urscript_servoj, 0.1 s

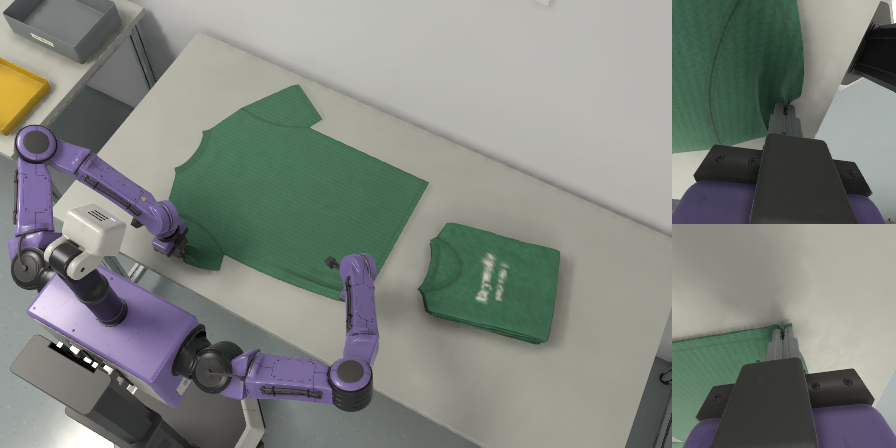R joints 122 74 40 107 -65 -81 142, 452 -392 815, 0 0 -100, -100 0 0, 4. L joints 116 37 51 133 -70 -70 18, 338 113 829, 0 0 -100, -100 0 0, 4. Torso joints 697. Base. Camera -165 -651 2582, 40 21 -89, 47 -88 1
servoj([2.1213, 1.2932, 0.6913, 1.8757, -1.1284, -1.4150, 2.4834]) # right
rq_move(244) # right
servoj([2.0281, 0.6488, 0.8939, 2.3155, -1.2132, -1.2284, 0.3112]) # left
rq_move(245) # left
set_torso([0.697])
set_base([0.000, 0.000, 0.0000])

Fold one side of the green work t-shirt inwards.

servoj([2.1189, 1.2908, 0.6912, 1.8724, -1.1281, -1.4116, 2.4811]) # right
rq_move(251) # right
servoj([2.0593, 0.6669, 0.9404, 2.2705, -1.1016, -1.2878, 0.2485]) # left
rq_move(253) # left
